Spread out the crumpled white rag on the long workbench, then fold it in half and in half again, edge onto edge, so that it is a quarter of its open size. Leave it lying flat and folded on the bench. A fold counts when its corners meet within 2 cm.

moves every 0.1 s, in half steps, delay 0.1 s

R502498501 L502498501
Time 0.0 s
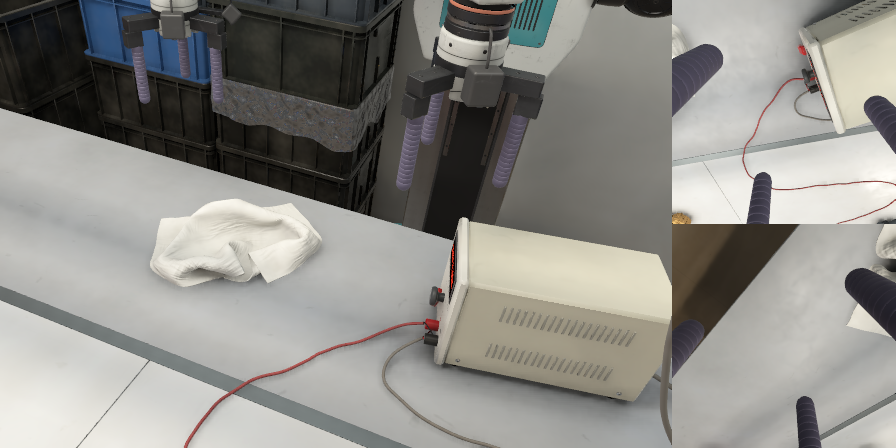C538 R445597458500600500594500466116e523472466 L541580385500600500594500466116e607468440

hold
R501500498
R501502494497498501500
R501504489495496502500
R502504485495494502500
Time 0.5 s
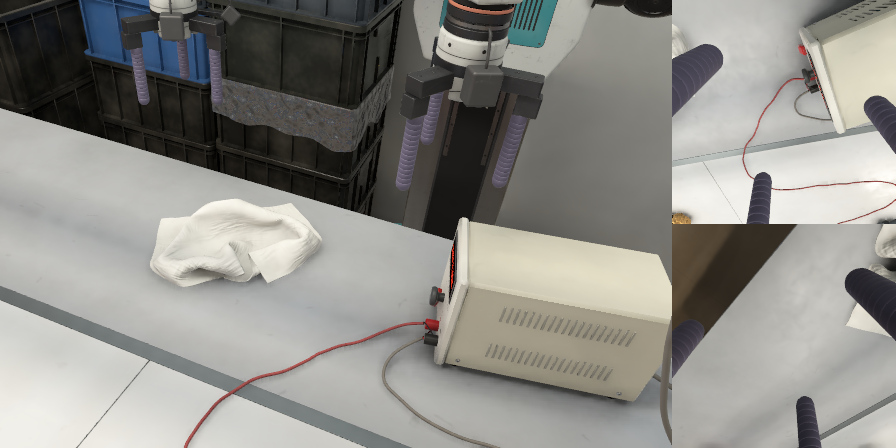C538 R445597457500600499594500466116e522472466 L541580385500600500594500466116e607468440

R500508479492492502500
R499510474489490503500
R499512469489490503500
R499512465488488505500
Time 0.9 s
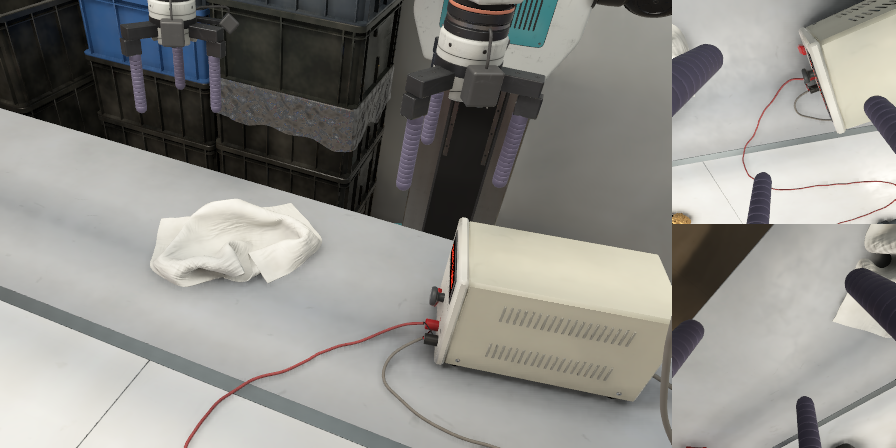C538 R444599452499600493596499472116e519472467 L541580385500600500594500466116e607468440

R499514461486488504500
R500512459485488506500
R499512453484488507500
R501512450484488507500
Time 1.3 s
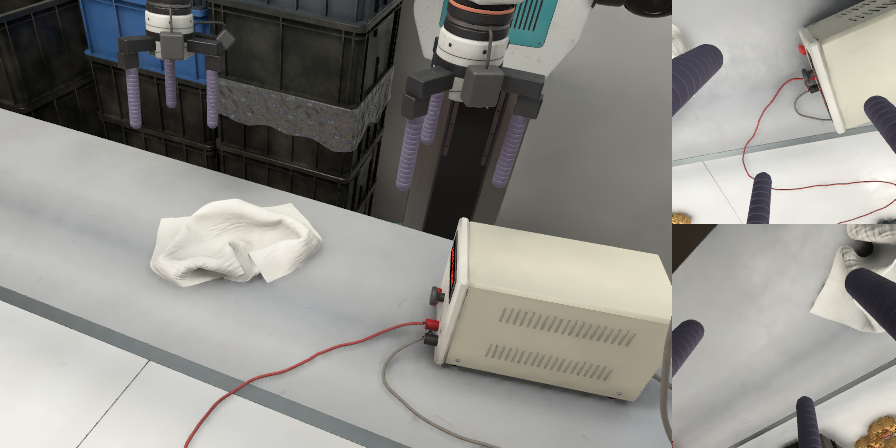C538 R444603443497599484598500481116e515471469 L541580385500600500594500466116e607468440

R499510449483488509500
R500508447482488511500
R500506447482488511500
R500504447484490512500e458496518
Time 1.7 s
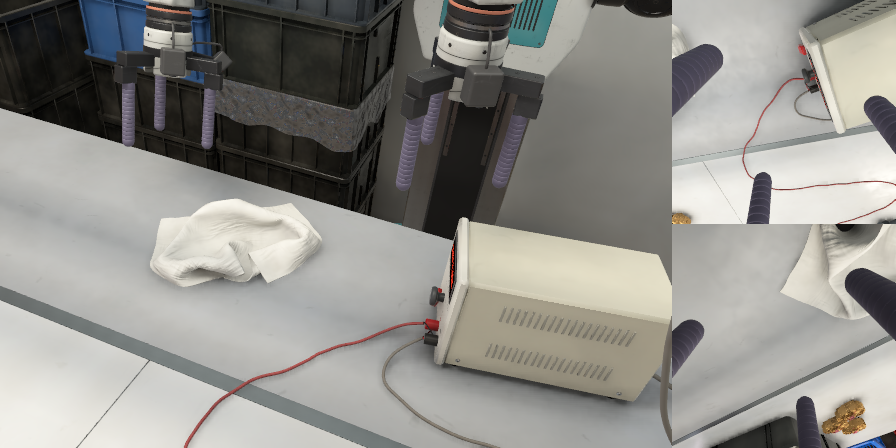C538 R443606432492596472599505490116e509470471 L541580385500600500594500466116e607468440

R500502447486492513500e458498518
R500500447486492513500
R501500450489494512500
R500498456490494513500e456506517
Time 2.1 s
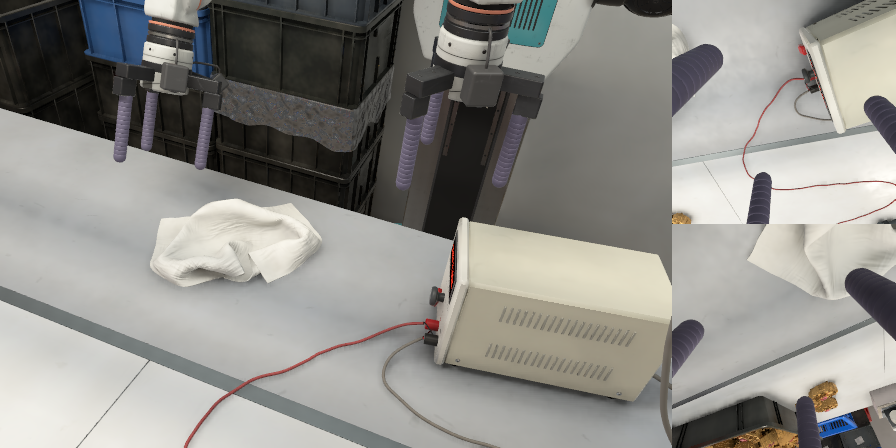C538 R442607420486591461599513496116e500469476 L541580385500600500594500466116e607468440

R498498462495496513500e448506523
R497498469498498512500e449508522
R497500473499498511500e453512517
R496500479503498511500e453516517
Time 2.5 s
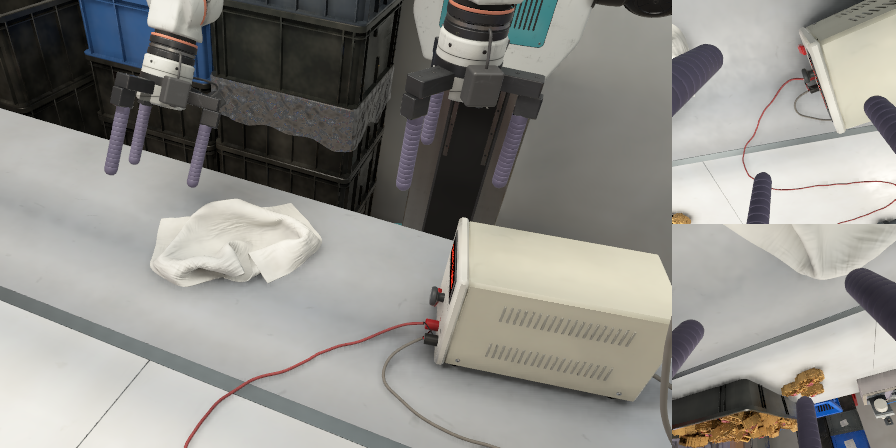C538 R441608411479588457597523499116e490470481 L541580385500600500594500466116e607468440

R495500484506500510500e453516517
R497500489508500509500e450520520 L503498502
R498500495509500508500e449520522
R498498496509500505500e450522520
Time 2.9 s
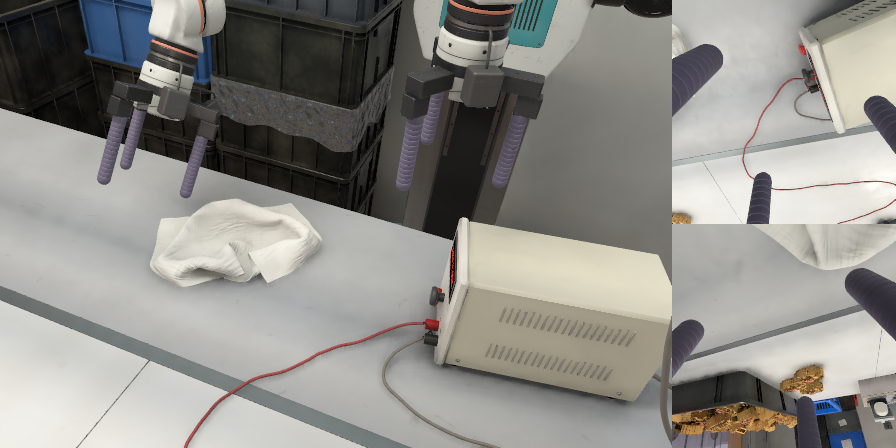C538 R440608407473588460596530500116e480472486 L541580385500600500594500466116e607468440

R500496500511500504500e452524519
R502496505512498502500e454524520
R503494506513498501500e456524521
R504492509514498499500e459526520
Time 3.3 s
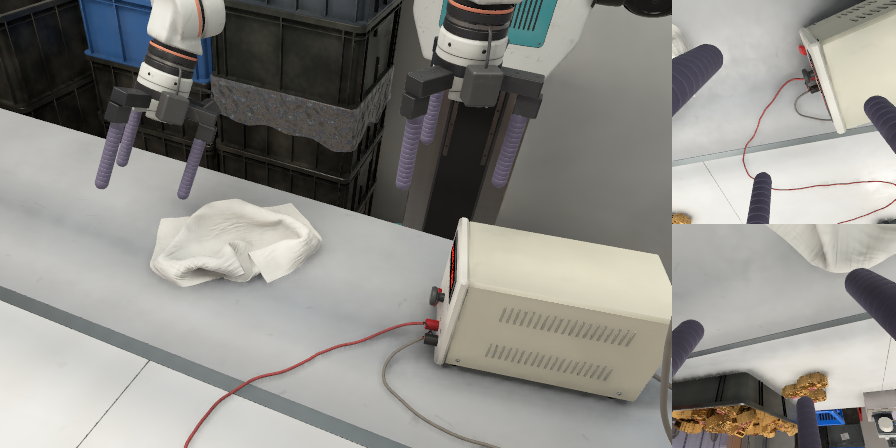C538 R439608406471590468595532504116e470476491 L541580385500600500594500466116e607467440

R507490511515496497500e460528521
R509488512514496496500e462528522
R510488515515496494500e463526520
R509486517513494494500e467526518
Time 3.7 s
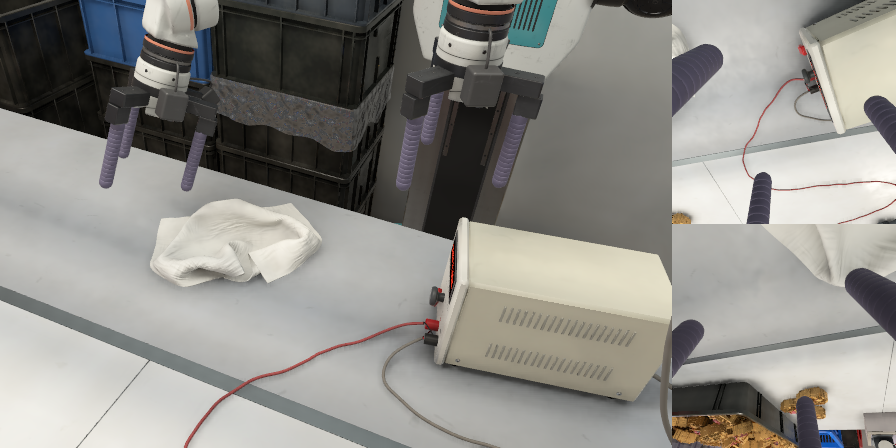C538 R440606408473594477595530510116e462481497 L541580385500600500594500466116e607468440

R511484518514494492500e469526519
R512484516514492492500e471528518
R512482516512492491500e475526516
R511482518512492491500e475524516
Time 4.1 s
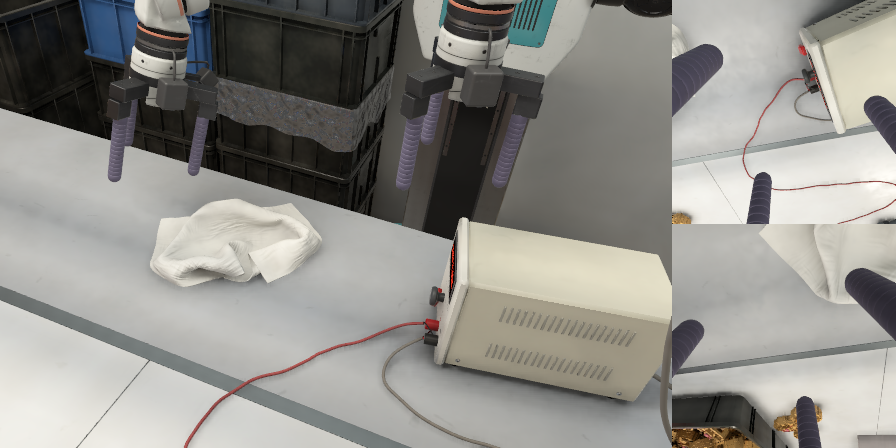C538 R442603412480597486596523517116e455486502 L541580385500600500594500466116e607468440

R511480518510490490500e478524515
R509482517509490492500e480522514
R510480515508492491500e482522511
R510480515508492491500e484518512
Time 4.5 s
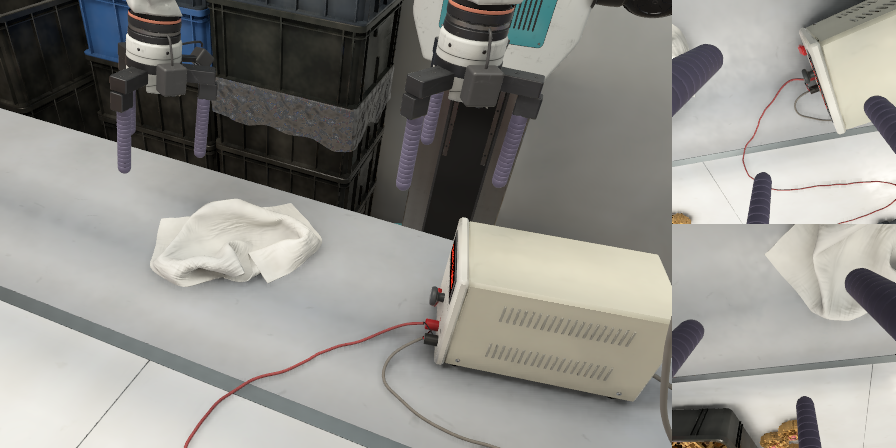C538 R444600415488599493596514526116e451491507 L541580385500600500594500466116e607468440

R507482516507492492500e486518508
R506484513507492492500e487518506
R506486513504492493500e490516506
R506486510503492495500e493512505
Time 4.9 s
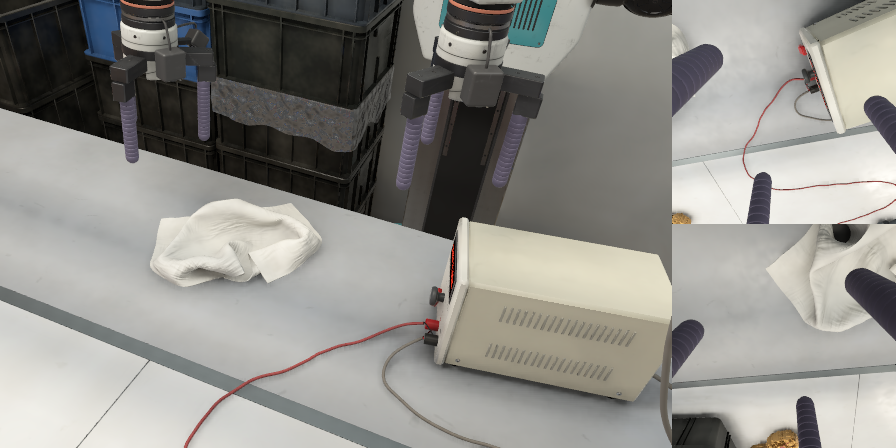C538 R445596418495600497594506532116e447494511 L541580385500600500594500466116e607467440

R506488510503494495500e493510501
R504490509503496495500e494510499
R503492506e497508498
R504494505501498498500
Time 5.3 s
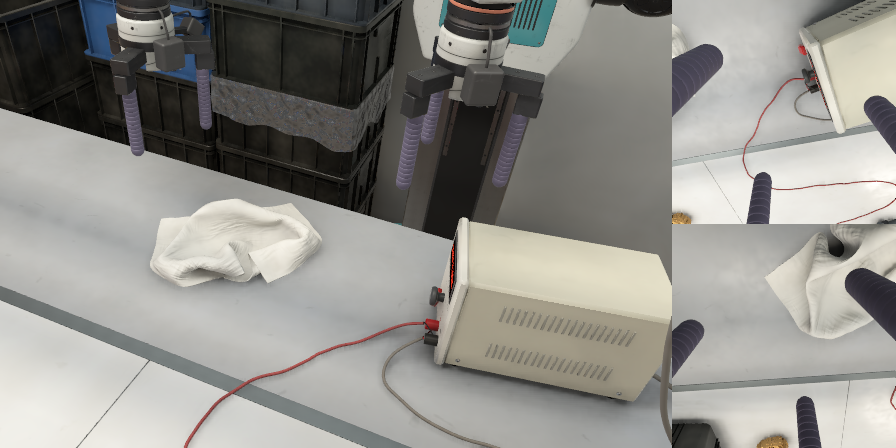C538 R446594420499600499593501537116e446496513 L541580385500600500594500466116e607467440

R503494502
hold
hold
hold
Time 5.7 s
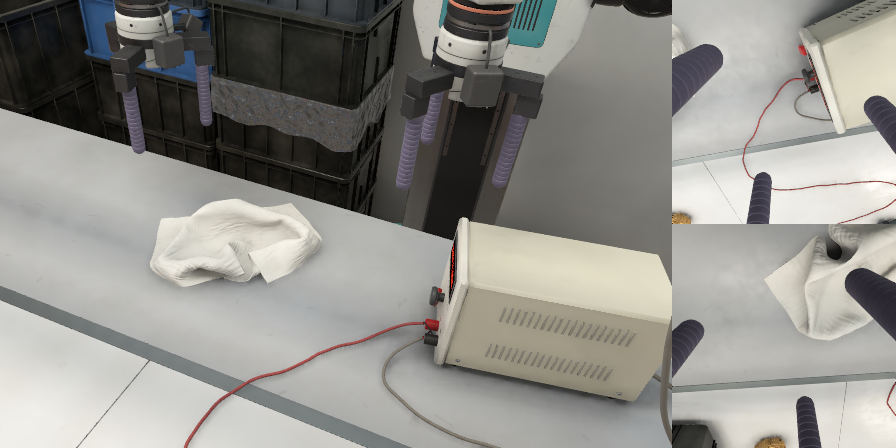C538 R446594420500600500593500538116e445496514 L541580385500600500594500466116e607468440

hold
R503496502
R505496503
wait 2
R501512503500500500487 L479522525500488500487
R501528503500500500475 L455544548500476500475
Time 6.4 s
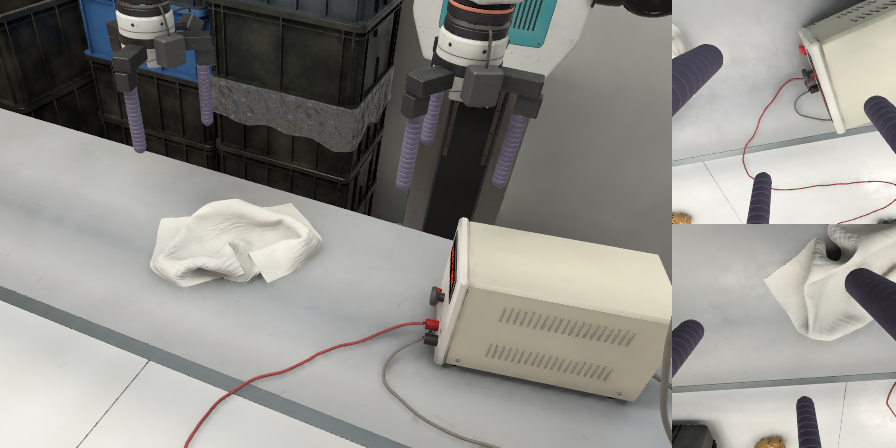C538 R446593421500600500593500538116e445496514 L541580385500600500594500466116e607468440

R501538503 L442552557500472500500
R502538501500500500466 L442550557499472502474e453526501
R504534500 L445552556499472502500e469532482
R506530501 L454546550499474502500e475534475
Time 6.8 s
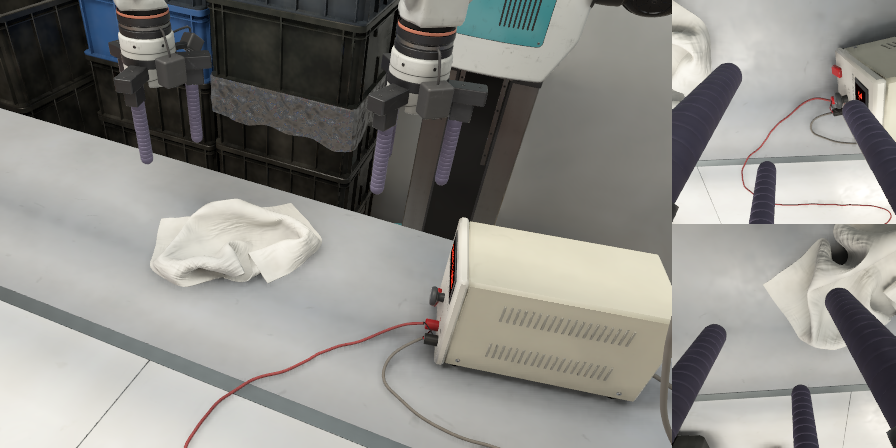C538 R446601421500600500593500538079e445499512 L529591396501600500599499485079e596471443

R504518500 L471528532500484500500e494528467
Le515520458
Le527518456
Le528520458
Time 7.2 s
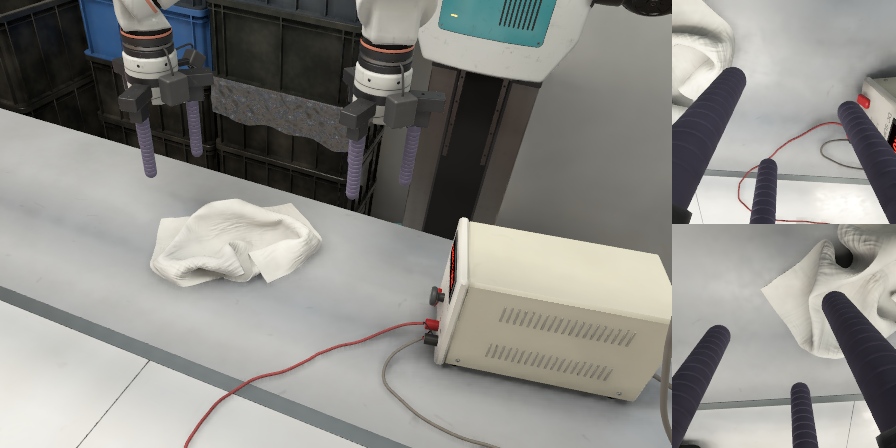C538 R446606421500600500593500538079e444500510 L522598403501600500600499498078e595476437

Le526522457
Le526524457
Le525526459
Le525528459
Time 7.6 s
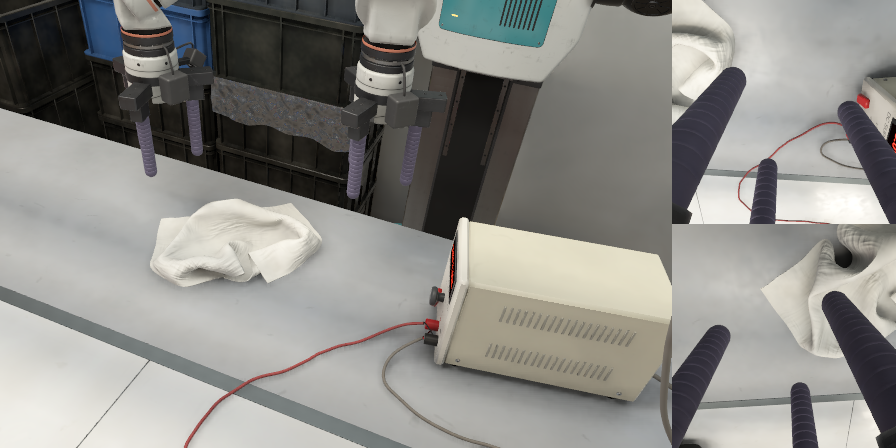C538 R446606421500600500593500538079e444500510 L522598403500600500600500497078e601480428

R503498502500500500487 L500500504499498502487e519530462
R502512504 L482518524499490502500e493536471
R502528501499500502475 L459540544500478500475e449528505
R499536502 L443550555500474500500
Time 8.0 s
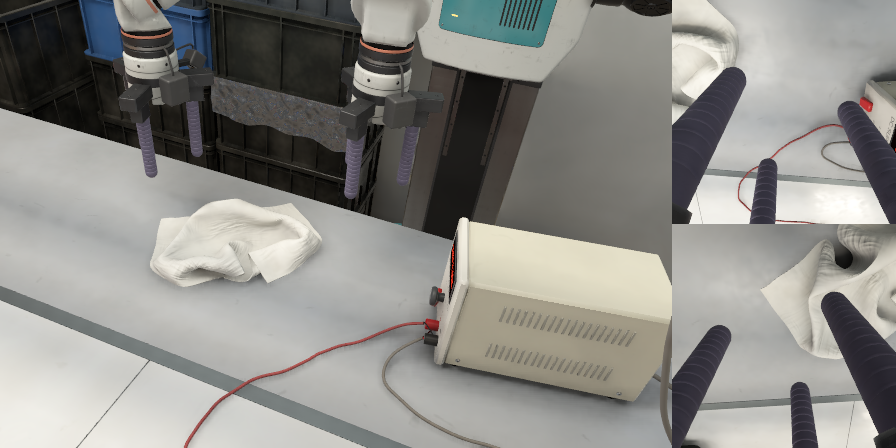C538 R446607421500600500593500538070e444501510 L520599405500600500600500501075e604485422

R501536503500500500487e496520482 L442552557500472500487
R503534502e495524481 L445550556499472502500
R504534500500500500488 L448550556499472502487e439544514
R502534501 L448550556499472502500e453562494
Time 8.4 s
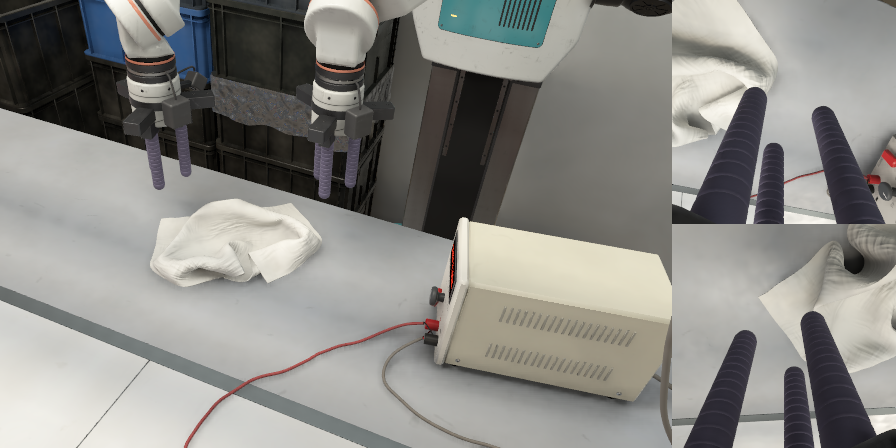C538 R446616421500600500593500538041e443504507 L507611417501600500598499522041e587490429

R502534501500500500487 L446550555501472503487e458572490
R502534501 L443550555501474503500e458576492
R502532501 L447548553499474502500e458578497
R503520502 L469530535499482502500e473552499
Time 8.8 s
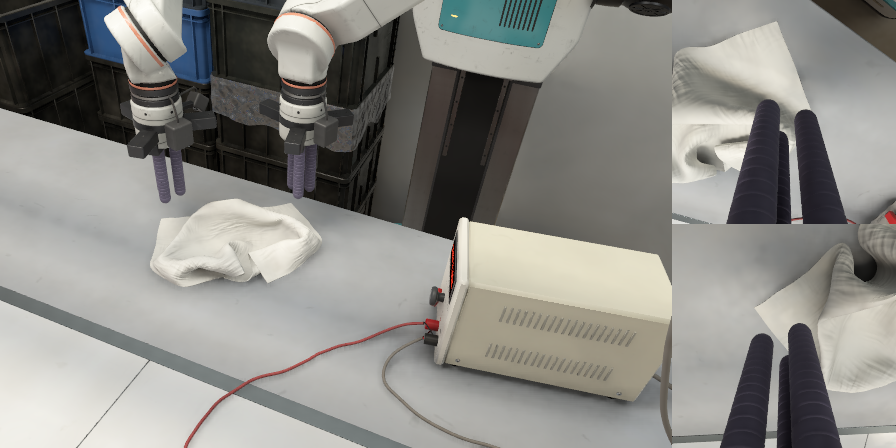C538 R446624421500600501593500538016e442508504 L495623430500600500591500542015e577504429

L490508513e489522499
R504496500499500502500
hold
hold
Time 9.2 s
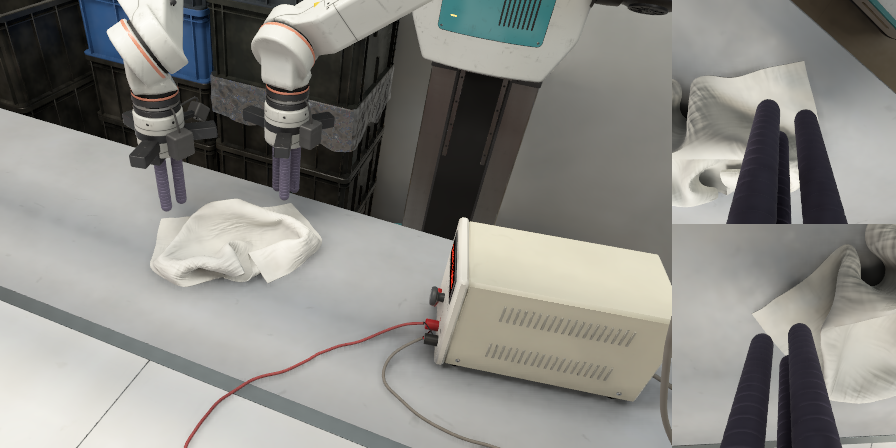C538 R446627421500600500593500538016e442509503 L490627434500600500587500549015e574510429

hold
L503498502
L505496503
R503496502
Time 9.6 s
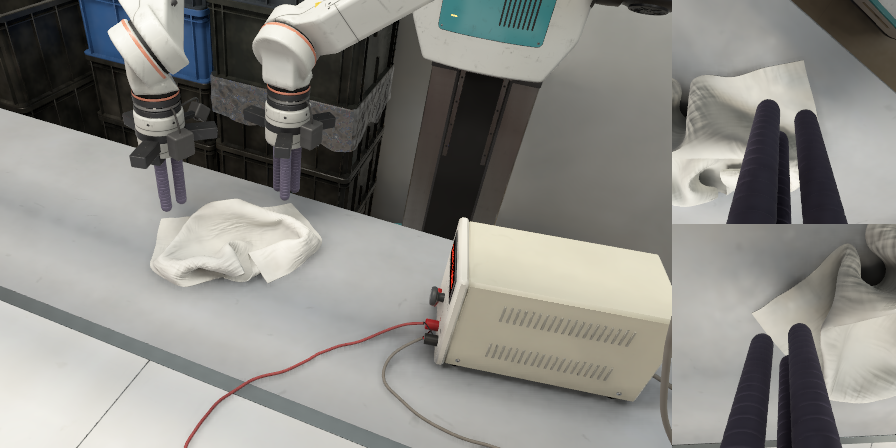C538 R446627421500600500593500538016e442509503 L491627434500600500587500549015e574510429

hold
hold
R499514502 L500514500e496528491
R499530502 L500530500e494548483
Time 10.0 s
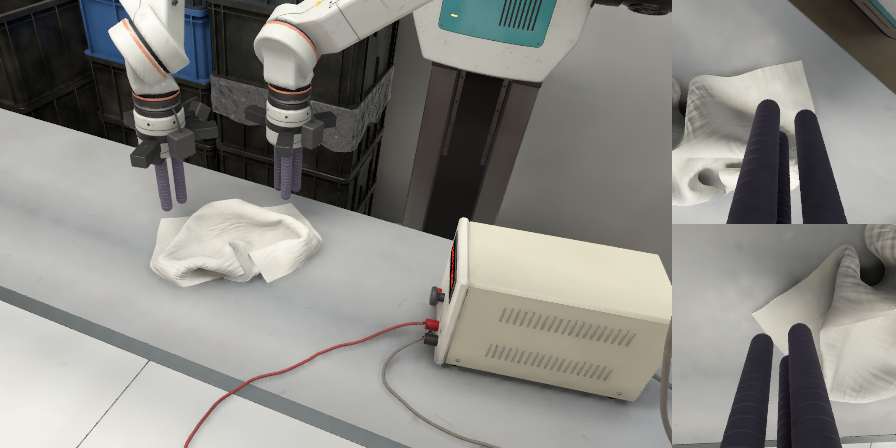C538 R446627421500600500593500538016e442509503 L491627434500600500587500549015e574510428

R500536500 L500538500e494546487
R501534498 L500536500e490534497
R500534500 L501536503e489534499
R499532502 L501532503e491538495
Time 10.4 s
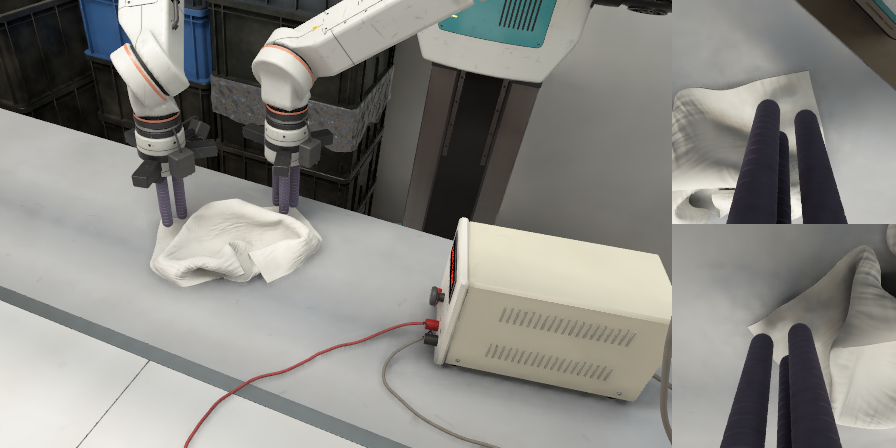C538 R446636420500600500593500538016e442512500 L490636434500600500587500549015e573518426

R501520503 L502520501e497530494
hold
hold
R478508511 L493508505499508502500
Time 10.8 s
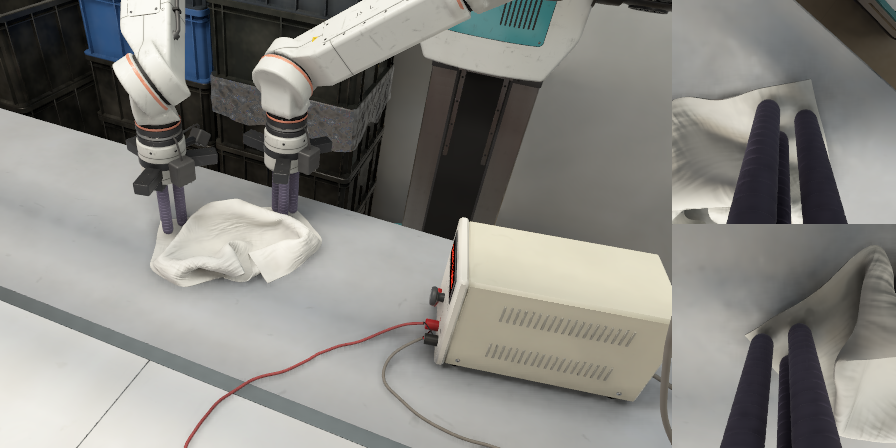C538 R445638420500600500593501538016e442514498 L490638434499600500587501549015e573522425

R455508518500498500500 L484506507497516505500e495524497
R444506521 L480506511496518507500e504532489
R444506521502498501500 L480506511496518507500
R444506521 L480504511498518508500
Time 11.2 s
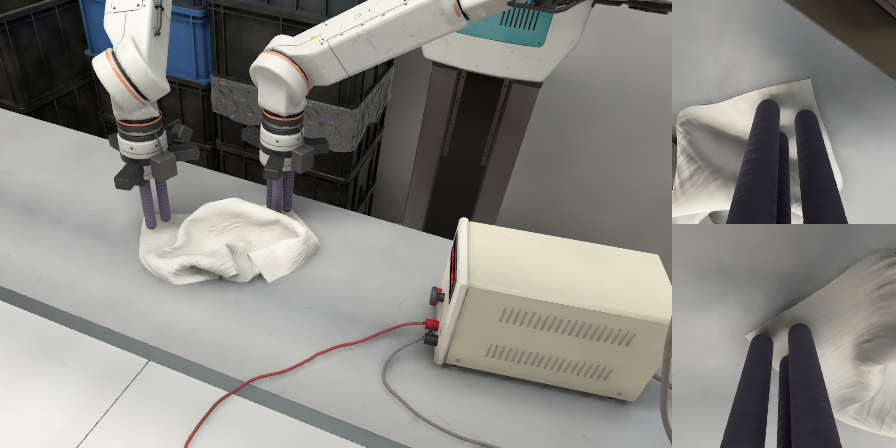C538 R437638423500600499592500539016e440516502 L487638435496600498592504539016e573525424

R444506521502498501500 L480504511498518508500e498526495
R444506521 L479504513496518507500e503536490
R444504521 L480504511496518507500
R446504522500498500500 L476504510497516510500
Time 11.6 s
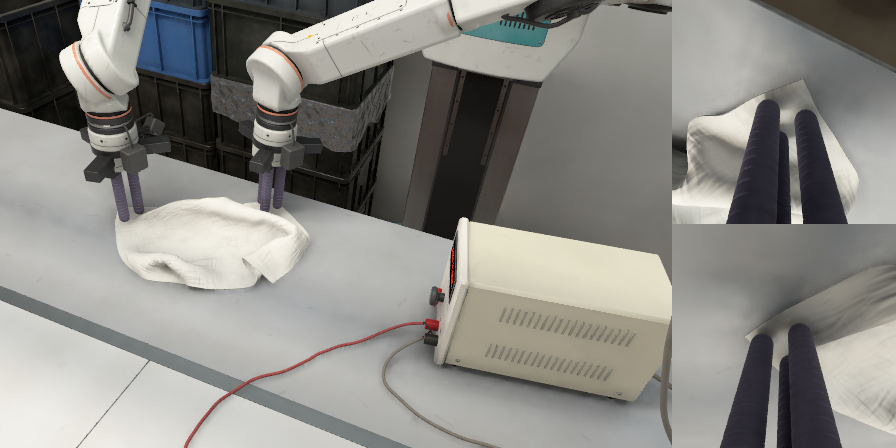C538 R425638427500600500592500540016e438518507 L482638438492600497596509526015e573529423

R445504520e491524511 L473502512496512511500
R444504519502498501500e493524508 L469502515495510513500e497522501
R444504517502498501500 L463502516496506516500e497532498
R445504515 L461502517497502517500e494524503
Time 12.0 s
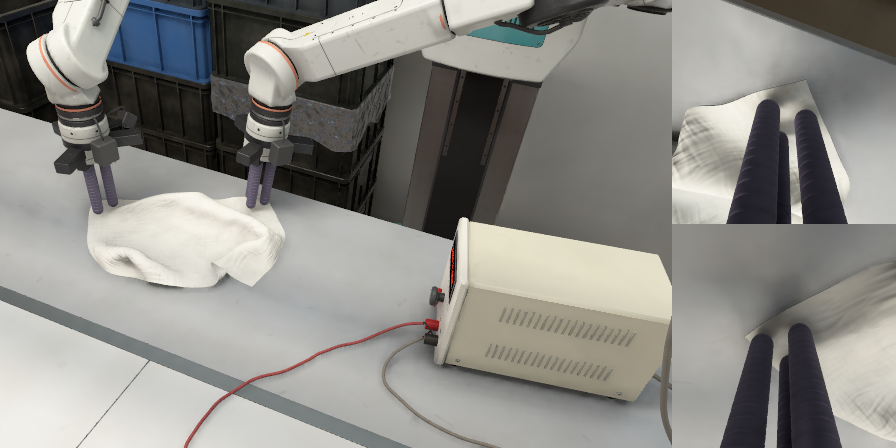C538 R412638430500600500591500542016e437522510 L475638440484599495597517517015e572531424

R445504515502498501500 L455502518496500519500e491520508
R445504515 L451500521495500520500e492528507
R443504516499498502500 L452500519497498521500e494536503
R444504514499496502500 L453500517497498521500e495538502
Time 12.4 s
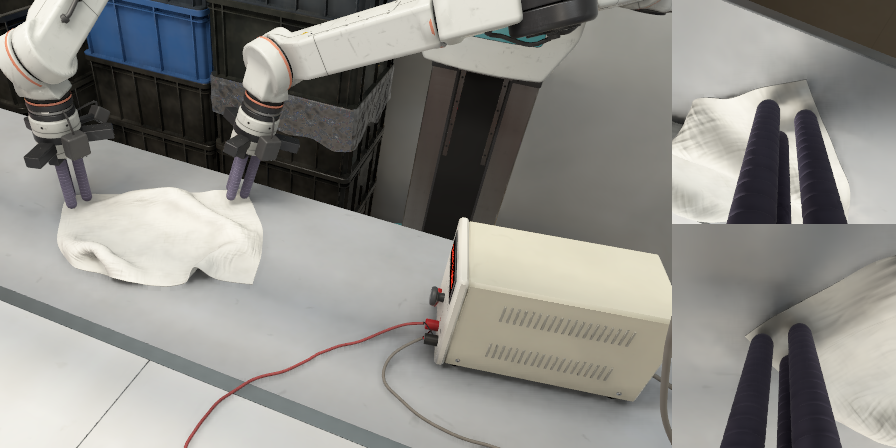C538 R401638433500600500590500543016e436525511 L466637444471595492594530517015e571536425

R448504514 L458500518497498521500
R469504510 L473502512e498530503
hold
R500504504
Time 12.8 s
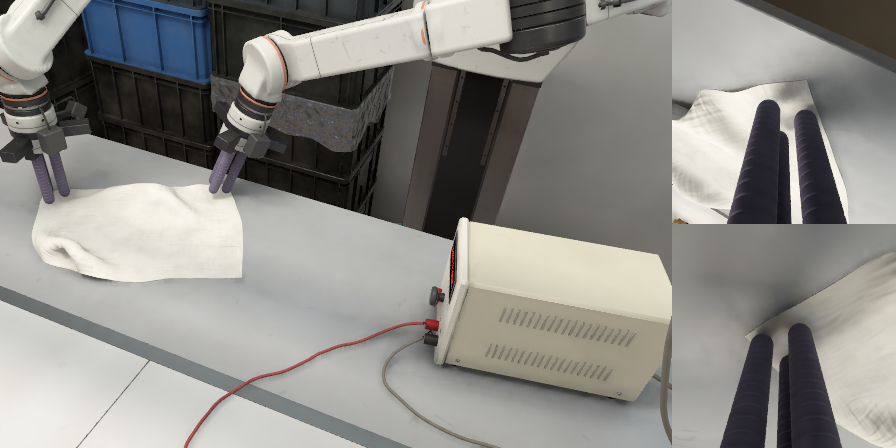C538 R392638434500600500590500544016e436528510 L458636447461592491590540518015e570541425

hold
R503504506 L504504500500502500500
R515504518502508501500 L519506495499508490500
R528504532501518498500 L536508488499514477500
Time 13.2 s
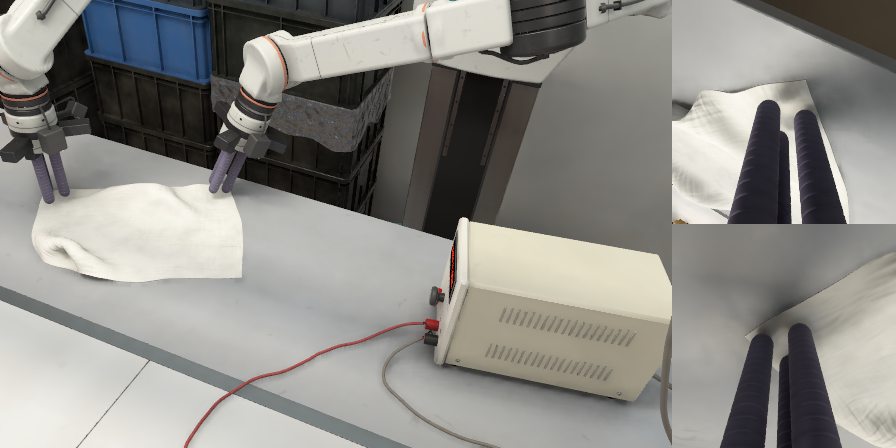C538 R392638435499600500590501543016e436528511 L459637447462592491590539516014e571542425

R536504539501520498500 L547508485500518472500
R538504538500520500500 L547508485501520470500e498514503
R542504535502520501500 L550508485501520473500e500516500
R547504536503520499500 L550508485502520476500e504512498
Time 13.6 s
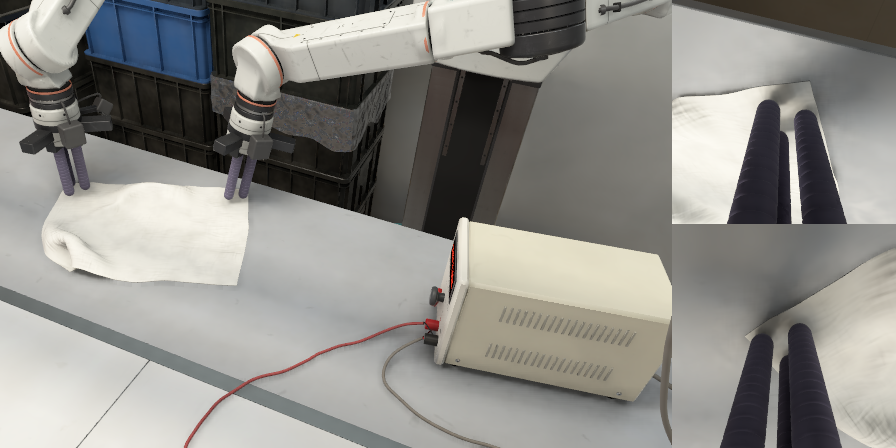C538 R399638442499600499596501529016e435525519 L467637444480598495598520503015e571542425

R550504533501518498500 L553508484502518480500e507510492
R554504531501518498500e498504536 L553506484502516485500e516510488
R557504530501518498500e497504533 L555506485501516487500e519504479
R558504528501516498500e500502528 L555506485501518489500e524502482
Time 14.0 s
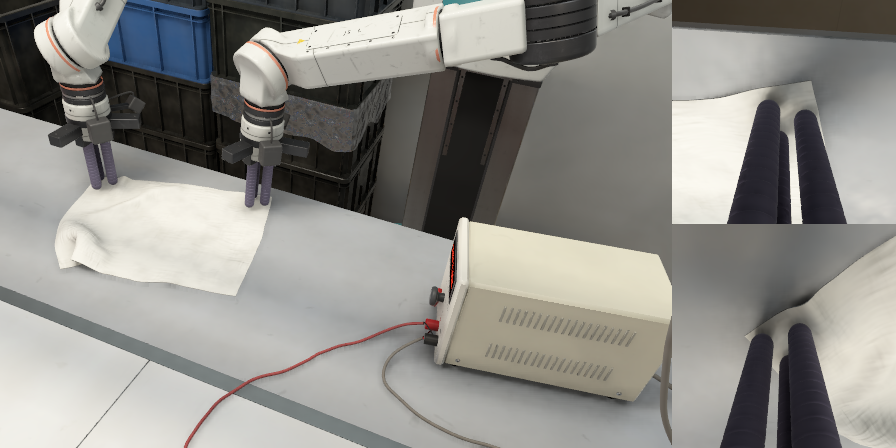C538 R410638447499600500599501516016e434523527 L478638440492600498599508491015e574543422

R560504525501514498500e501500523 L555506485502516492500e527500476
R561504523501514498500e501500519 L556504483502514492500e531500478
R561504518501514498500e500498512 L556504481501514494500e533500475
R563504515503512499500e501496503 L556504481500512496500e535500474
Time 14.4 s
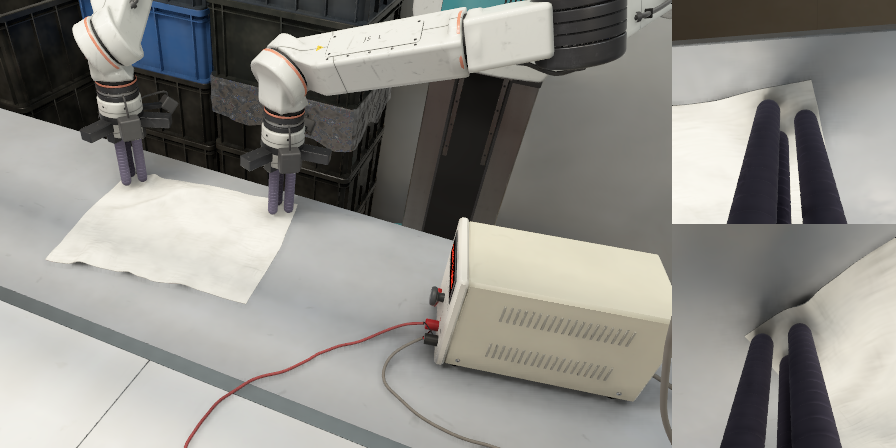C538 R422638452499600499600501505016e435523535 L489638437498600500598502479015e580542416

R562504512503510499500 L558504482500510496500e535498474
R564504509501508498500 L558504482499508497500e541496473
R564504504501508498500 L558504482500508500500e543494474
R565504502501508498500 L560504483501508498500e544496475
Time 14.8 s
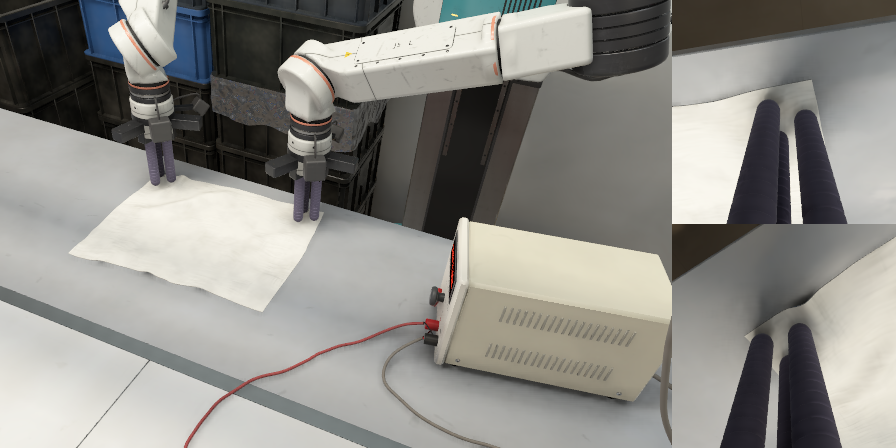C538 R434638453499600500600501498016e435522536 L501638433499600499596501472015e589540410

R564504501500506500500 L560504483501506498500e549498475
R565504502500506500500 L558504482500506500500e548498476
R565504502501508498500 L559504481500508500500e547500478
R560504504501508498500 L556504483499508497500e545498482
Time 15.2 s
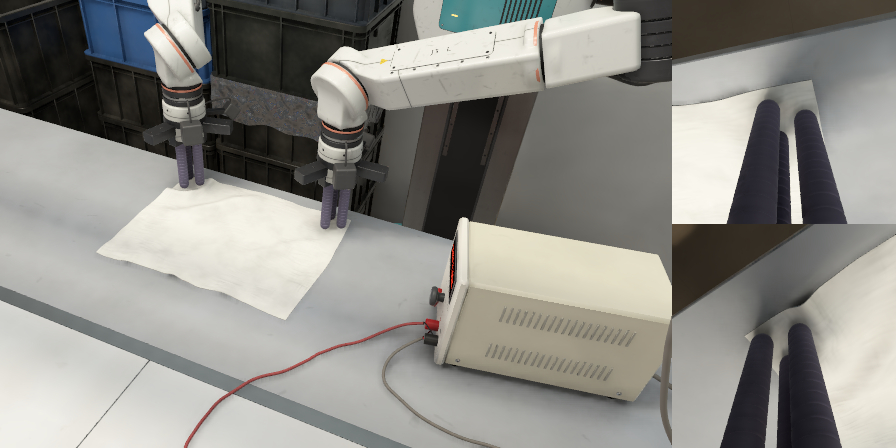C538 R448638452499600500600501493016e436518532 L513638429499600500594501467015e600538404

R537504503 L535504490
R516504504 L515504497
hold
hold
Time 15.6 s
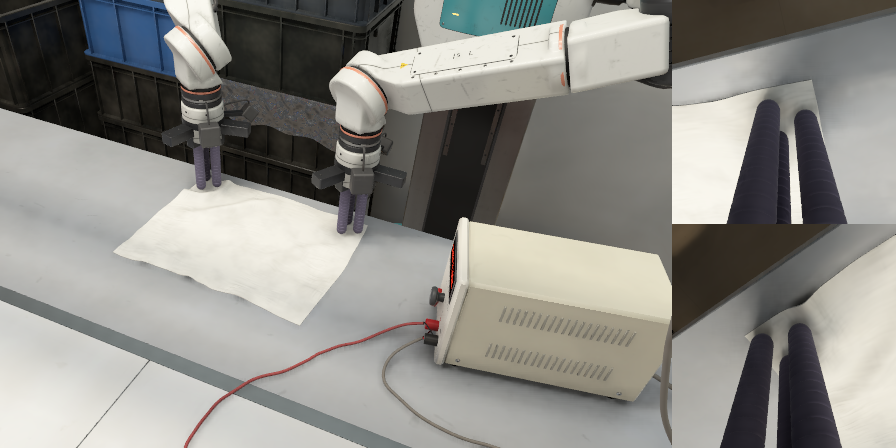C538 R454638452499600500600501490016e436515529 L518638427500600500594500465015e606537401

R499504513 L503504511
R498504524 L500504521
R495504529 L499504527
R493500528 L497500526
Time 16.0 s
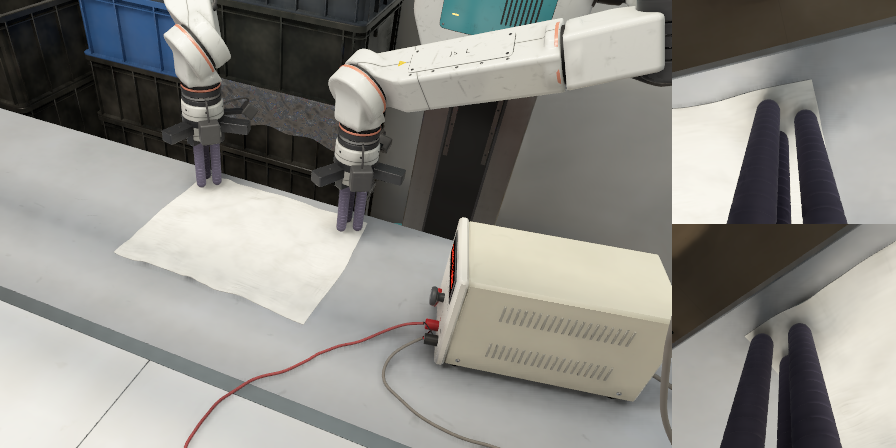C538 R453638455500600500600500490016e436516531 L518638429500600500594500465015e605537402

R496480516500498500500e501506526 L498480512
R497460498500494500513e504496514 L499460497502500501513
R494460483502484501500e502488492 L500460479
R490476473502474501525e500492475 L500478468500500500524
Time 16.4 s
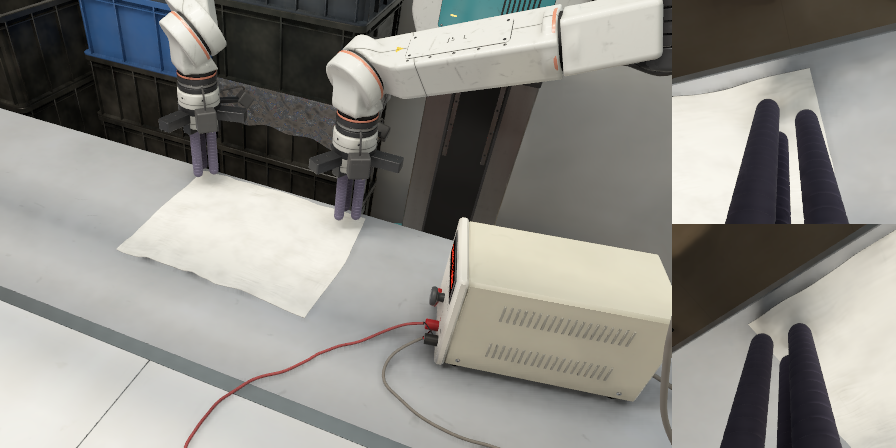C538 R451633456500600500600500494018e436517538 L517633431500600500594500465024e604534402

R485490469500470500500e500498468 L497490461
R483494465500468500512e498500467 L496494463500500500513
R483492465500466500500 L496494463
R484494468500466500513 L496494463500502500512e504514498
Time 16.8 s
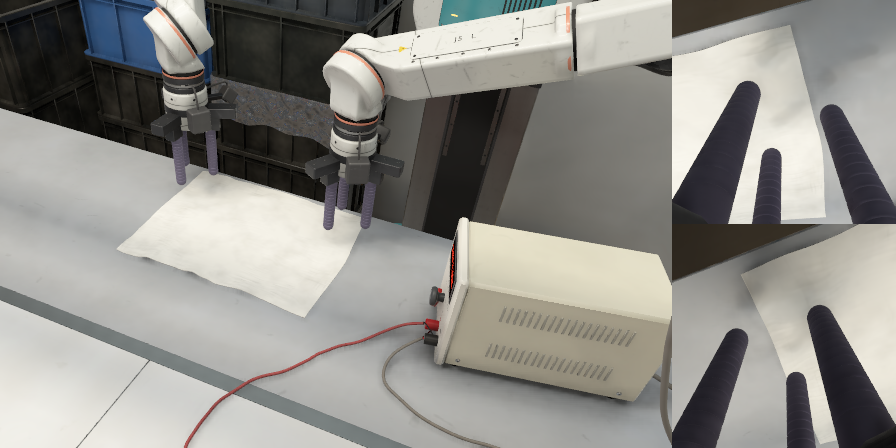C538 R448631449500600501598500518053e436516533 L516631422500600500594500465053e606533402

R485494466498468499500 L497494461
R485492466498468499512 L497496461499500502513
R484492468499468502500 L497494461
R484494468499466502513e502506469 L498494462500500500512
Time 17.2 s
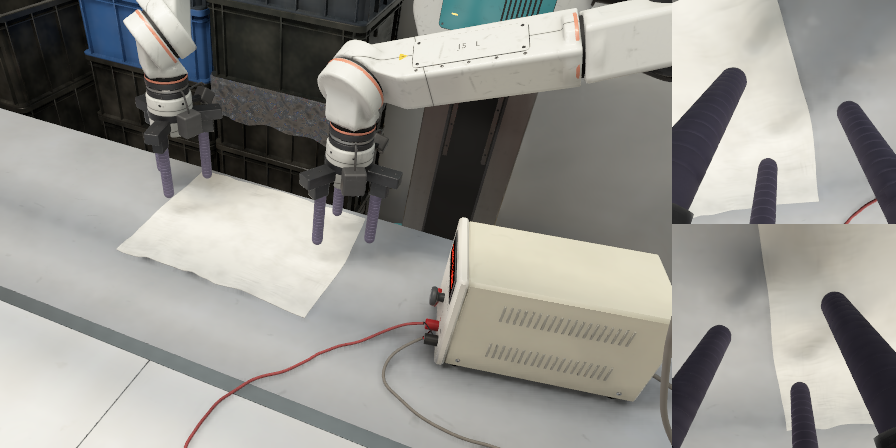C538 R443630441500600501591499542078e436515526 L514630413500600500593500464078e607534401

R485494466499466502500e502510469 L498494462
R485494469500470500500 L496496466
R492494482500482500500 L497496480
R498496495 L501496494
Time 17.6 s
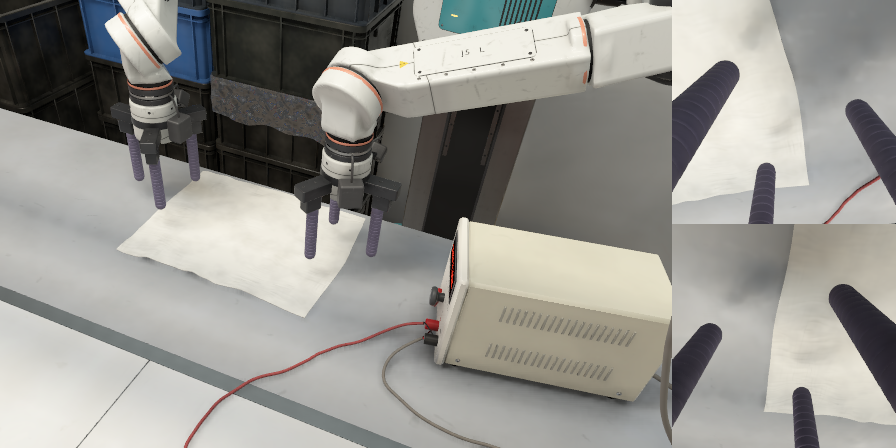C538 R440629434500600501579500562091e437516519 L513629405500600501593500464090e607535401

hold
hold
R502510501 L502512501
R503524499 L503524499e497522501
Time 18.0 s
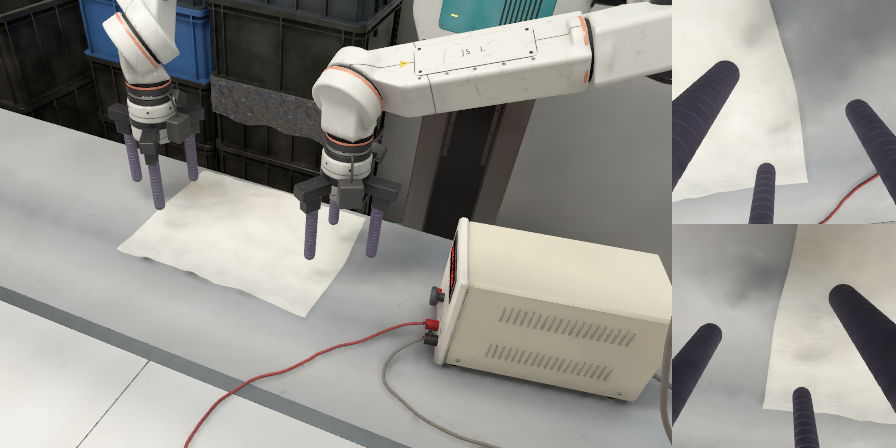C538 R440629433500600500578500563091e437516519 L513629405500600500593500464090e607535401

R504528498e499510486 L503530499e496528500
R504526498500498500500 L503528499e496526500
R504526498 L503526499e493520501
R503526499499500502486e500512488 L503526502499498502487e495520502
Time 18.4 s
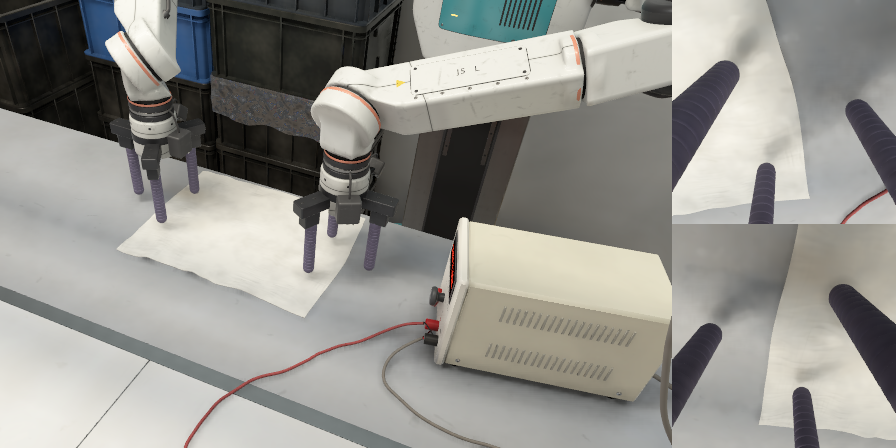C538 R440636433500600501578499563091e437518516 L513636405500600500593500464090e607539401

R505512498497500501500e502502485 L501514503
R509504500500500500490e503498483 L498504503500500500473
R507504499500500500490e502500488 L496504502
R507504499500500500490e502502488 L495504502498500499486
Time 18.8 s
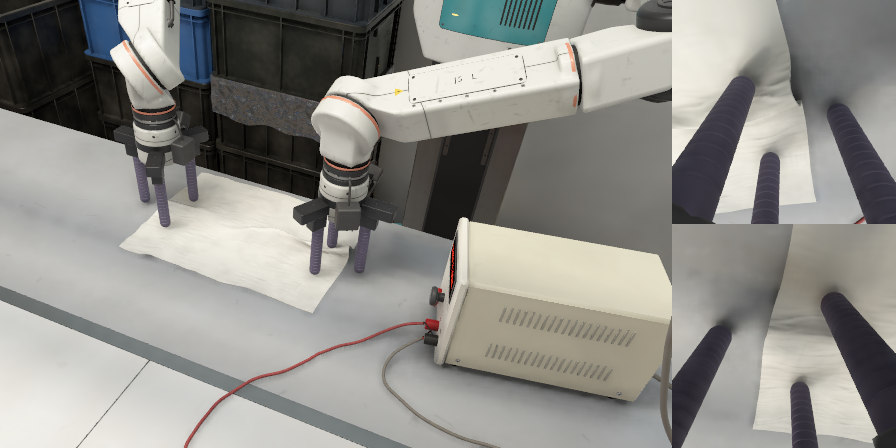C538 R441638432500600500577500563077e437519513 L513638405499600500593501464063e606541401

R510504499500500500490e502502488 L494504503
R509504500501500503490e502502488 L495504504501500498486
R509504500502500501490e502502488 L494504506
R510504499500500500490 L495504504500500500486
